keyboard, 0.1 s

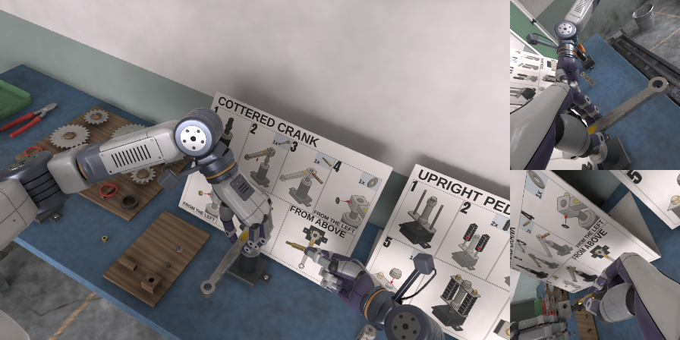R 174 625 428, -88 0 47, 36 64 68, 0, tips 17 37 124, 16 57 125, 7 45 62, -10 43 56, -22 42 50. L 37 607 430, 3 100 -8, -85 7 53, 14, tips 15 -32 124, 20 -60 126, 4 -61 125, -13 -60 122, -27 -57 109. Base. Camera 775, 7 70 71, 99 -10 0

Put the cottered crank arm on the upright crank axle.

L> f1 w1 x14
